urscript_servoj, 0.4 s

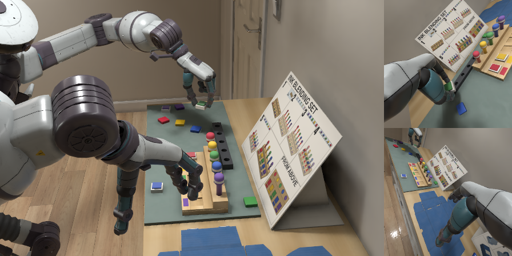R joints 88 112 -34 101 127 -74 -32, 499 -636 291, 0 0 -100, 87 50 0, 119, tips 21 -14 152, 30 130 154, 6 130 155. L joints 131 47 -83 113 73 -65 34, 750 64 142, 8 0 -100, -81 59 -6, 17, tips 21 -31 153, 23 -81 155, 9 -55 84. Torso joints 280. Base. Camera 443 -1235 763, 18 86 -48, 98 -22 -3
servoj([1.5345, 1.9590, -0.5986, 1.7591, 2.2149, -1.2995, -0.5589]) # right
rq_move(0) # right
set_thumb([0.021, -0.014, 0.152]) # right
set_index([0.030, 0.130, 0.154]) # right
set_middle([0.006, 0.130, 0.155]) # right
servoj([2.2827, 0.8188, -1.4489, 1.9775, 1.2788, -1.1345, 0.5913]) # left
rq_move(219) # left
set_thumb([0.021, -0.031, 0.153]) # left
set_index([0.023, -0.081, 0.155]) # left
set_middle([0.009, -0.055, 0.084]) # left
set_torso([0.280])
set_base([0.000, 0.000, 0.0000])

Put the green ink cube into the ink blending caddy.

servoj([1.5347, 1.9582, -0.6056, 1.7612, 2.2137, -1.2944, -0.5602]) # right
set_thumb([0.021, -0.013, 0.152]) # right
servoj([2.2715, 0.7119, -1.4285, 1.9420, 1.4197, -1.0782, 0.3286]) # left
rq_move(251) # left
set_thumb([0.022, -0.036, 0.152]) # left
set_index([0.024, -0.076, 0.154]) # left
set_torso([0.283])
set_base([0.000, 0.000, 0.0001])
